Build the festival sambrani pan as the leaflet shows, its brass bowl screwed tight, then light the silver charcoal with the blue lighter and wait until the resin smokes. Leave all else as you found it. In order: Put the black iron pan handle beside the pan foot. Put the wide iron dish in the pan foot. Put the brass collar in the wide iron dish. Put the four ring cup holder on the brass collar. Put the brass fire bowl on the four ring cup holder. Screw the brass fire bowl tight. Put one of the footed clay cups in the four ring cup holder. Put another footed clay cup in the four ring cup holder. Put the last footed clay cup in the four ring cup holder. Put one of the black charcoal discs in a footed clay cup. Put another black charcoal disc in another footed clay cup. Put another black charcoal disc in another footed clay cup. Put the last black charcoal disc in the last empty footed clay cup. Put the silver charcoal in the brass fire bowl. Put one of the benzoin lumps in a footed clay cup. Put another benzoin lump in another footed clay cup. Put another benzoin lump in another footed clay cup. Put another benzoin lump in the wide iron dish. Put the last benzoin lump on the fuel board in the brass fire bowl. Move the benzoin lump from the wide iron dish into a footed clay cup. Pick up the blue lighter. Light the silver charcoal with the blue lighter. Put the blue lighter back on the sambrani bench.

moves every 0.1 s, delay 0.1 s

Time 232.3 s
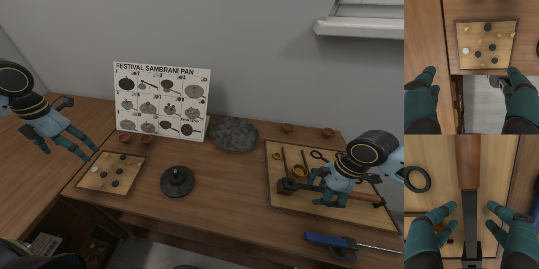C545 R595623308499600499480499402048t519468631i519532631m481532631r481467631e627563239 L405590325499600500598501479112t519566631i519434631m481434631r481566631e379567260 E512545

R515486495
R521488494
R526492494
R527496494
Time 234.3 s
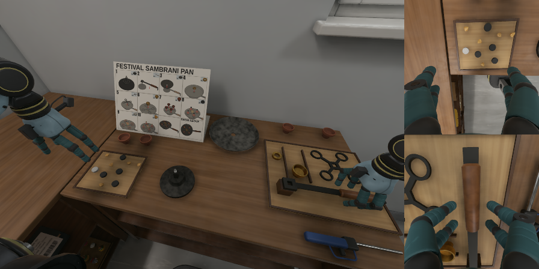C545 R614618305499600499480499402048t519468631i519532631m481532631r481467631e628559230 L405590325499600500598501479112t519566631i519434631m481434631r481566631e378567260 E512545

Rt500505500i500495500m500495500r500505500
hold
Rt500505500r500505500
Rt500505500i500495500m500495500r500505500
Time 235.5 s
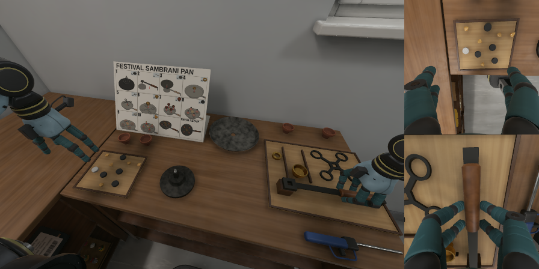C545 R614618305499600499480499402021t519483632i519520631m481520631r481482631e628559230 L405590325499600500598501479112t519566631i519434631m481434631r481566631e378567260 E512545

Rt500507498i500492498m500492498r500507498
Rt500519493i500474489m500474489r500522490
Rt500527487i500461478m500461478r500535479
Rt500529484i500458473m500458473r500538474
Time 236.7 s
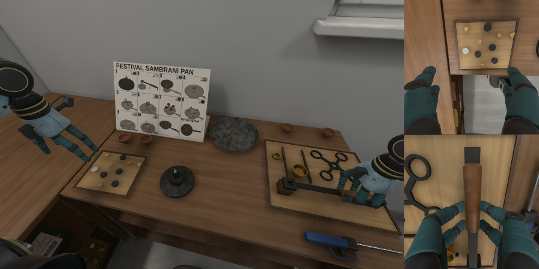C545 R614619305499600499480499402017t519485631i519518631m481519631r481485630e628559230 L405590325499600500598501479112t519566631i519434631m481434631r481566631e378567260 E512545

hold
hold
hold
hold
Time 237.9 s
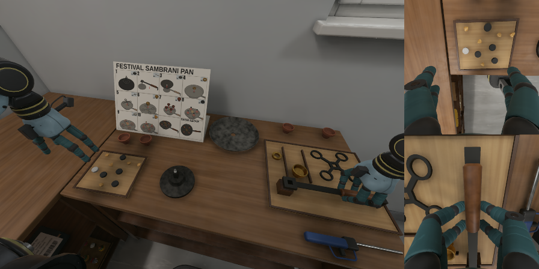C545 R613617305500600499480499402017t519485631i519518631m481519631r481485630e628559230 L405590325499600500598501479112t519566631i519434631m481434631r481566631e378567260 E512545

R500473499
R498468499
R490465500
R479467501500499500500
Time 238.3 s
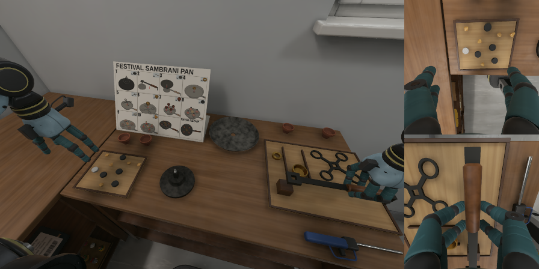C545 R613607305500600500480500402017t519485630i519518631m481519631r481485630e628558230 L405590325499600500598501479112t519566631i519434631m481434631r481566631e378567260 E512545

R467475503
R458485505e498498519
R453493505
R451497505
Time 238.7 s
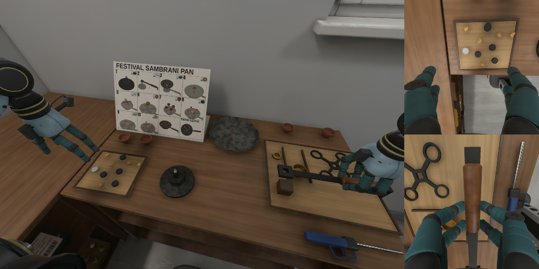C545 R603601306500600500481500402017t519485630i519518631m481519631r481485630e628557234 L405590325499600500598501479112t519566631i519434631m481434631r481566631e378567260 E512545

R450499504
R449499505500499501500t500527485i500459472
R449499504
R449499505500499501500
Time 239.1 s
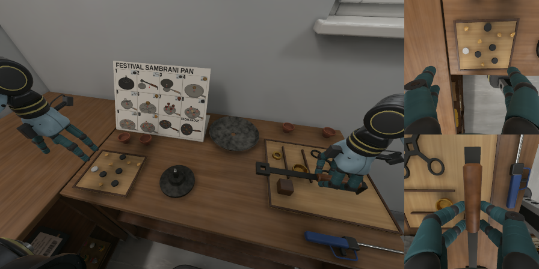C545 R586600308500600499481499402017t519485630i519518631m481518631r481485630e626557243 L405589325499600500598501479112t519566631i519434631m481434631r481566631e378566260 E512545

R449499505
R449499505
R450499505e482501534
R450499505500499501500e479500535
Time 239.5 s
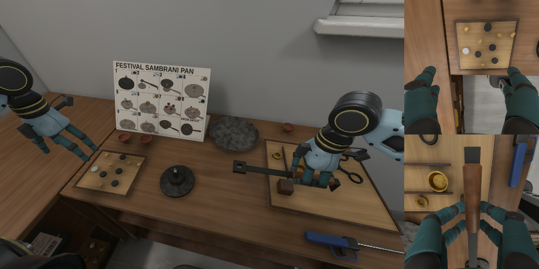C545 R567601310500600499482499402017t519485630i519518631m481518631r481485630e620559256 L405589325499600500598501479112t519566631i519434631m481434631r481566631e378566260 E512545

R450500504e476500535
R449500504e475501534
R450499504
R450499504
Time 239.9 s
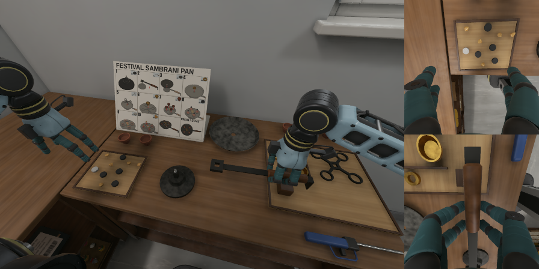C545 R553601311500600499483499402017t519485630i519518631m481518631r481485630e614559265 L405590325499600500598501479112t519566631i519434631m481434631r481566631e379567260 E512545

R450498504501499501500
R451499504
R452499504
R454500504
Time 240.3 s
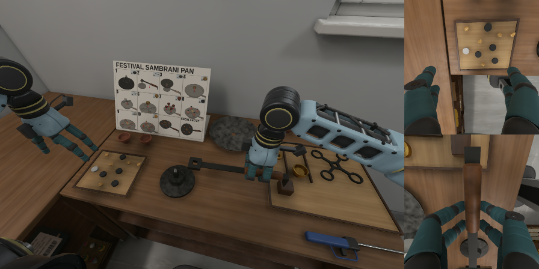C545 R536601313500600499483499401017t519485630i519518631m481518631r481485630e604559276 L405589325499600500598501479112t519566631i519434631m481434631r481566631e379566260 E512545

R460502503500499501500t500527486m500459473
R467505503
R479510501
R489513500
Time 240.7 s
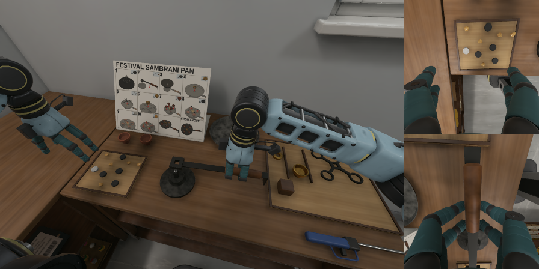C545 R523602314500600499484499401017t519485630i519518631m481518631r481485630e593560283 L405589325499600500598501479112t519566631i519434631m481434631r481566631e379566260 E512545

R496513499
R500510499
R501506499
R501502499
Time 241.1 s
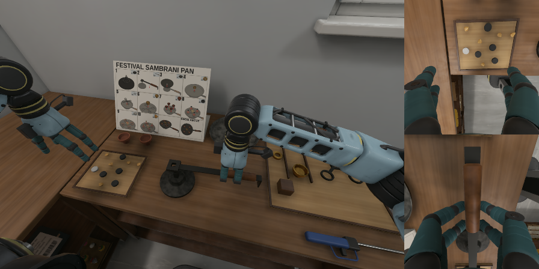C545 R521607315499600499484499401017t519485630i519518631m481518631r481485630e591562284 L405589325499600500598501479112t519566631i519434631m481434631r481566631e379566260 E512545

hold
hold
hold
hold
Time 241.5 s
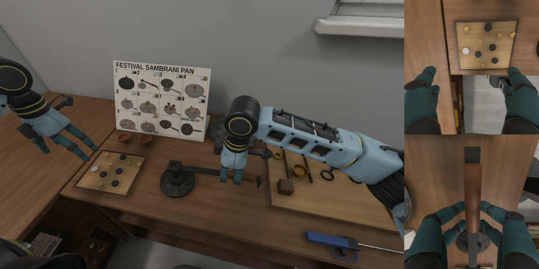C545 R521607315499600499484499401017t519485630i519518631m481518631r481485630e591562283 L405589325499600500598501479112t519566631i519434631m481434631r481566631e379566260 E512545

hold
R501499498
hold
hold
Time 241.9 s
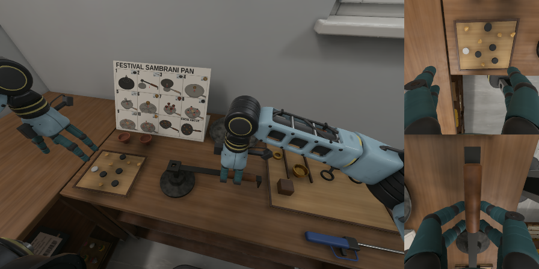C545 R521607315499600499484499401017t519485630i519518631m481518631r481485630e591562283 L405589325499600500598501479112t519566631i519434631m481434631r481566631e379566260 E512545

R501499499t500526487i500459472r500538474
hold
hold
R501499499
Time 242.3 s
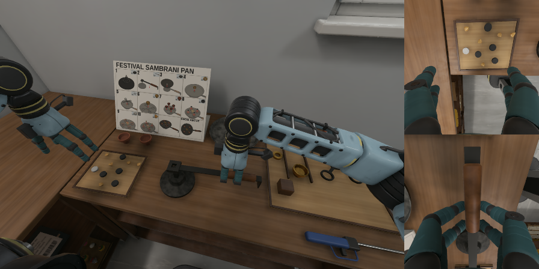C545 R521607315499600499484499401017t519485631i519518631m481518631r481485630e591562283 L405589325499600500598501479112t519566631i519434631m481434631r481566631e379566260 E512545

R501500499
R501501498
R502503498
R502505498
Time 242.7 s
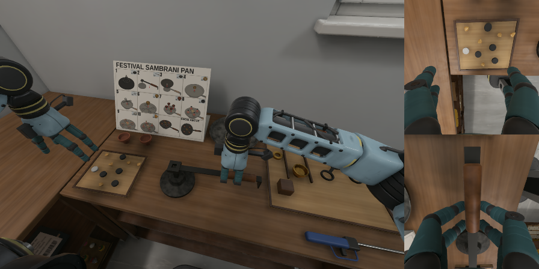C545 R522608314499600499484499401017t519485631i519518631m481518631r481485630e591562283 L405589325499600500598501479112t519566631i519434631m481434631r481566631e379566260 E512545

R501506498
R501506498
R501506498
R501506498
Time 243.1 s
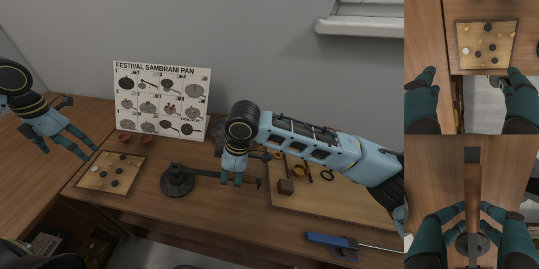C545 R522610314499600499484499401017t519485631i519518631m481518631r481485630e592563283 L405589325499600500598501479112t519566631i519434631m481434631r481566631e379566260 E512545

R501506499
R500506499
R500506499
R500505499
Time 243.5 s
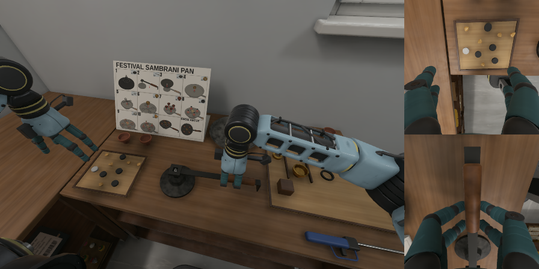C545 R522613314499600499484499401017t519485631i519518631m481518631r481485630e592565283 L405589325499600500598501479112t519566631i519434631m481434631r481566631e379566260 E512545

R500506499
R500506499
R500506499
R500506499
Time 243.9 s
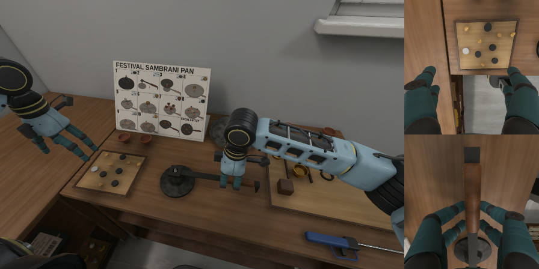C545 R522615314499600499484499401017t519485631i519518631m481518631r481485630e592566282 L405589325499600500598501479112t519566631i519434631m481434631r481566631e379566260 E512545

R500506499e499499500
R500506499
R500506499
R500506499
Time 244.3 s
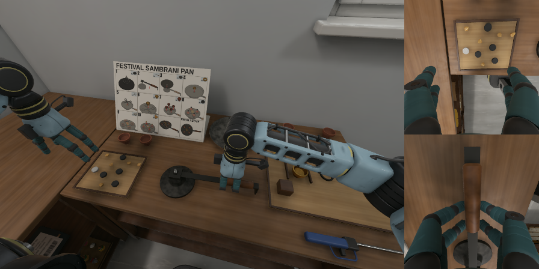C545 R522618314499600499484499401017t519485631i519518631m481518631r481485630e592567282 L405590325499600500598501479112t519566631i519434631m481434631r481566631e379567260 E512545

R500498499
R500495499
hold
hold
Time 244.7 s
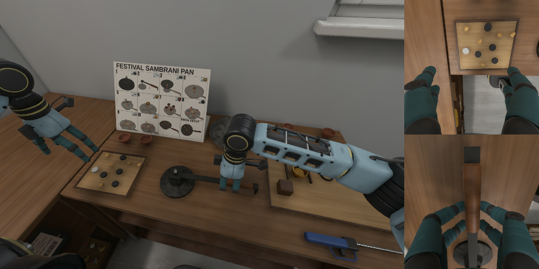C544 R522616316499600499483499401017t519485631i519518631m481518631r481485630e591564284 L405588328499600500598501478112t519566631i519434631m481434631r481566631e378564263 E512545

hold
hold
hold
R500499499
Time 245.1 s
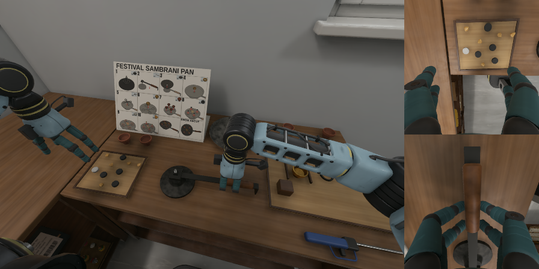C545 R522618314499600499484499401017t519485631i519518631m481518631r481485630e591567282 L405590325499600500598501479112t519566631i519434631m481434631r481566631e379567260 E512545

hold
R500500499
R500501499
R500502499
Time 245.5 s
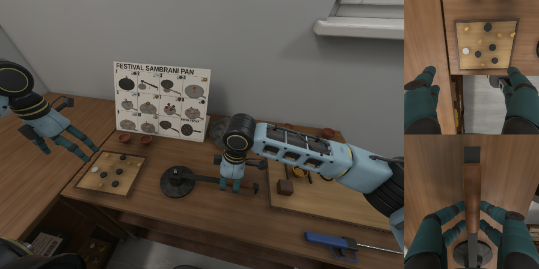C544 R522616316499600499483499401017t519485631i519518631m481518631r481485630e591565284 L405588328499600500598501478112t519566631i519434631m481434631r481566631e378564263 E512545

R500502499
R500503499
R500503499
R501503499
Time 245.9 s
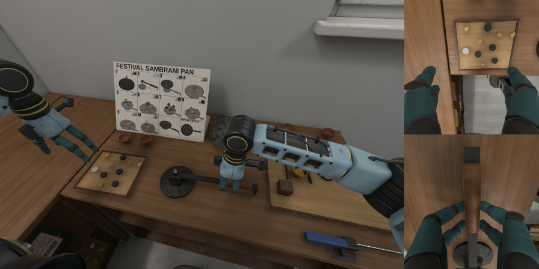C544 R522617316499600499483499401017t519485631i519518631m481518631r481485630e591565284 L405588328499600500598501478112t519566631i519434631m481434631r481566631e378564263 E512545

R501503499
Rt500525488m500459472r500538473
R501502499
hold
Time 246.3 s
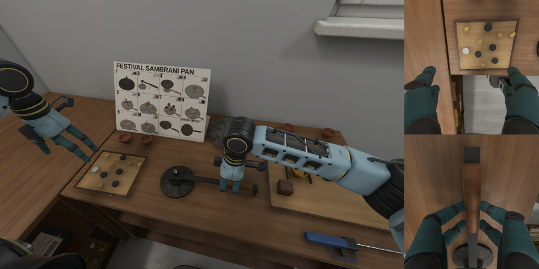C545 R522621314499600499484499401017t519485631i519518631m481518631r481485630e592568282 L405590325499600500598501479112t519566631i519434631m481434631r481566631e379567260 E512545

hold
hold
R500501499t500518492i500469483m500469483r500529483
Rt500506499i500490497m500490497r500509497
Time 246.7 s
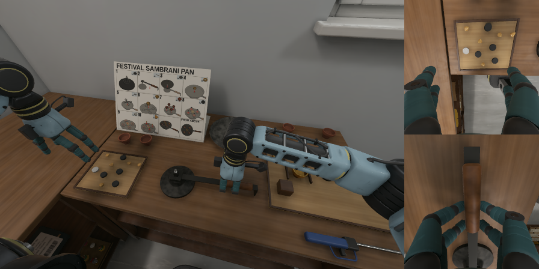C544 R522619316499600499483499401017t519485631i519518631m481518631r481485630e591566283 L405588328499600500598501478112t519566631i519434631m481434631r481566631e378564263 E512545

Rt500499500i500501500m500501500r500499500
Rt500497500i500503500m500503500r500497500
Rt500494500i500505500m500505500r500495500
Rt500487500i500512500m500512500r500488500
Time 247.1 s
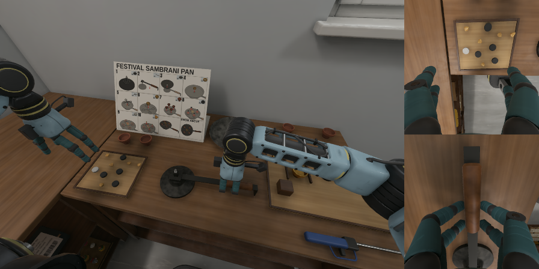C544 R522619317499600499483499401023t519482631i519521631m481521631r481482631e591566284 L405588328499600500598501478112t519566631i519434631m481434631r481566631e378564263 E512545

Rt500489500i500509500m500509500
Rt500494500i500505500m500505500
R501499499r500497500
hold
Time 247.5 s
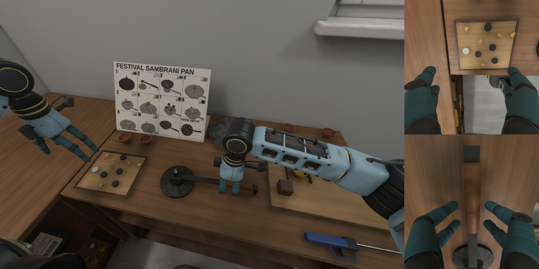C544 R522619316499600499483499401042t519471631i519529631m481530631r481471631e591566283 L405588328499600500598501478112t519566631i519434631m481434631r481566631e378564263 E512545

R501498499
R501494499
R501488499
R501479499
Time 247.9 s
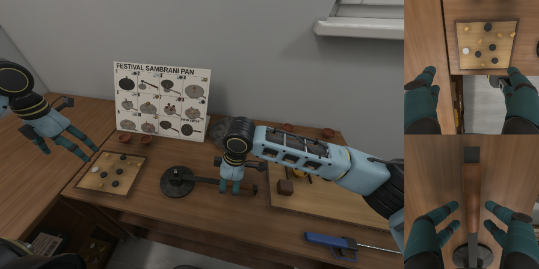C544 R522618316499600499483499401042t519471631i519529631m481530631r481471631e591566283 L405588328499600500598501478112t519566631i519434631m481434631r481566631e378564263 E512545

R501472498
R500470499
R500474499
R500483499
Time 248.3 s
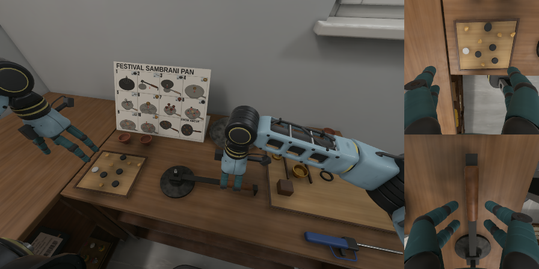C544 R522609316499600499483499401042t519471631i519529631m481530631r481471631e592562284 L405588328499600500598501478112t519566631i519434631m481434631r481566631e378564263 E512545

hold
hold
hold
hold
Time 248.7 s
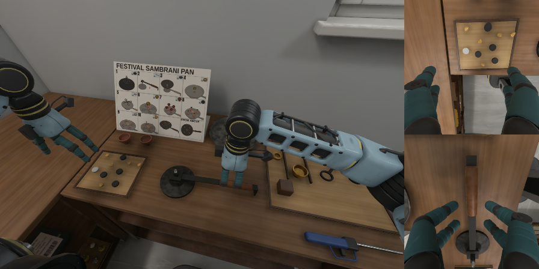C544 R522606316499600499483499401042t519471631i519529631m481530631r481471631e591561284 L405588328499600500598501478112t519566631i519434631m481434631r481566631e378564263 E512545

R504497502501506500500t500508500i500493500m500493500r500507500
R508495506501511501500t500503499i500495499m500495499r500504499
R511492510502517502500t500513496i500481495m500481495r500519495
R513491511502519502500t500505500i500495500m500495500r500504500
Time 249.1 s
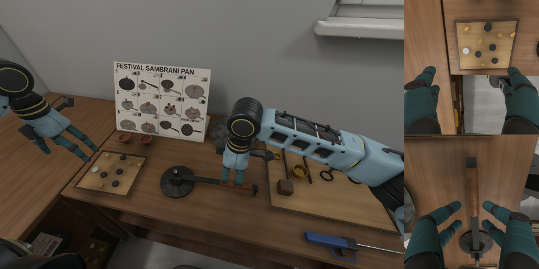C544 R524605318498600500474500404029t519477630i519522630m481522630r481478630e593560284 L405588328499600500598501478112t519566631i519434631m481434631r481566631e378564263 E512545

R514491512503521502500t500503501i500497501m500497501r500503501
R514491513502521502500
R514492514502522502500t500509497i500485495m500485495r500515495
R514493514502522503500t500502500i500499500m500499500r500501500
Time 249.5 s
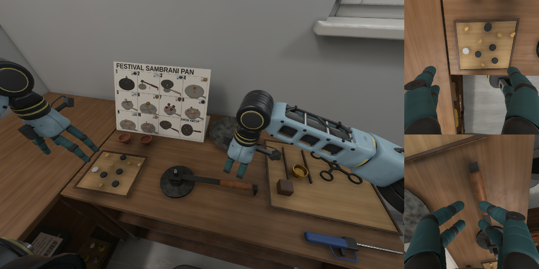C544 R527603322496600503454501411022t519481631i519519631m481519631r481481631e594560283 L405588328499600500598501478112t519566631i519434631m481434631r481566631e378564263 E512545

R515494514503522503500t500507498i500490497m500490497r500509497
R515495515503521503500t500496502i500506503m500506503r500494503
R514496514502521503500i500505502m500505502r500495502
R512497512501521504500
